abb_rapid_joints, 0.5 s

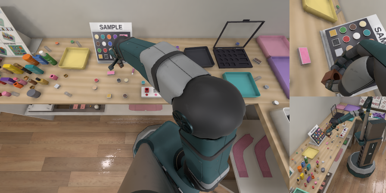R joints -84 28 90 24 -9, 112 636 101, 10 1 -99, -3 100 1, 20, tips 16 29 124, 22 64 126, 4 65 125. Torso joints 480. Base. Head 52 69. Camera -25 217 606, 23 28 -93, 78 -62 0
MoveAbsJ [-84.5,28.2,90.2,23.9,-9.5], vmax, fine, tool0;
g_MoveTo 19.9;
Set_thumb [15.6,29.3,124.5];
Set_index [22.0,63.7,125.6];
Set_middle [4.4,64.7,124.6];
Set_torso [480.0];
Set_base [0.0,0.0,0.0];
Set_head [51.5,68.7];

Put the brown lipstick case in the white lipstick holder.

MoveAbsJ [-75.8,19.3,103.1,20.4,-9.6], vmax, fine, tool0;
g_MoveTo 5.0;
Set_thumb [17.5,46.3,119.5];
Set_index [21.0,51.2,121.6];
Set_middle [4.5,60.3,122.9];
